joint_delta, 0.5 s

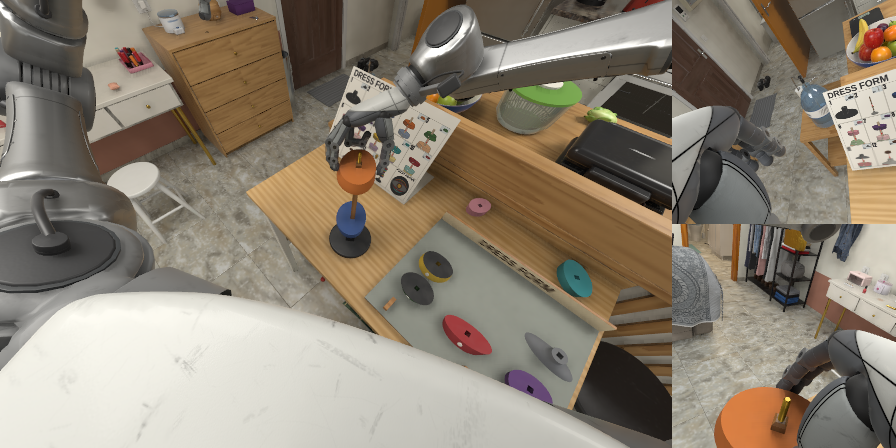R joints 104 40 -106 96 -19 47 126, 456 86 321, -39 -1 -92, -13 99 5, 75, tips 11 6 133, 25 93 135, 12 100 137, -11 44 71. L joints 60 69 -8 120 77 -113 50, 569 362 524, 0 0 -100, -100 0 0, 104, tips 9 10 133, 25 -112 135, 7 -113 135, -11 -113 131. Torso joints 812. Base. Camera 121 23 655, 49 16 -86, 31 -95 0

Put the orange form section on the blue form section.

R418461473482467442453485t502512500i499488499m501500500r500500499 B500500500
